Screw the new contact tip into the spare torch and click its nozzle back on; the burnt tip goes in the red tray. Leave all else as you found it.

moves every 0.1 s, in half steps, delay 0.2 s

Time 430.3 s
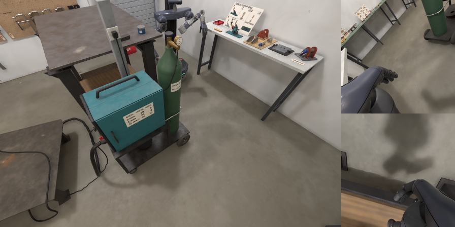C552 R407826726405526484526597505041t515519624i524574625m506574625r490540566l478539560e408737770 L600708748500600500475500597096t515512623i521394624m504394625r487393622l472396602e535697761

R500502500
hold
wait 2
L502504504
Re498504502 L502508504e500508500
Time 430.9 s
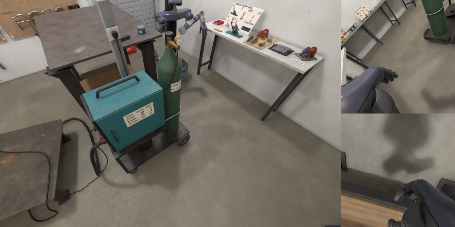C552 R407828726405526484526597505041t515519624i524574625m506574625r490540566l478539560e407740770 L600710748500600500475500597096t515512623i521394624m504394625r487393622l472396602e536699761

R500498502e496508502 L502514502e500514500
Re492510503 L500518502e500520500
Re492512503 L500524502e500526500
Re490514503 L500528502e500530500
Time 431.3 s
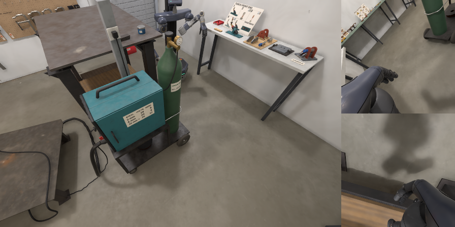C552 R407828726405526484526597505041t515519624i524574625m506574625r490540566l478539560e407740770 L600712748500600500475500597096t515512623i521394624m504394625r487393622l472396602e536701761

R500496500e490516503 L502532502e500534500
Re487518505 L502536502e500536500
Re487520505 L502540502e500540500
Re487520505 L500540502e500542500
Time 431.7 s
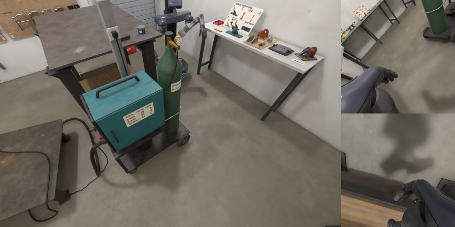C552 R407828726405526484526596505041t515519624i524574625m506574625r490540566l478539560e405743771 L600718748500600500475500597096t515512623i521394624m504394625r487393622l472396602e536707761

Re490520503 L500540502e500542500
Re490520503 L502540502e500542500
Re490522503 L502540502e500540500
Re492520503 L502538502e500538500
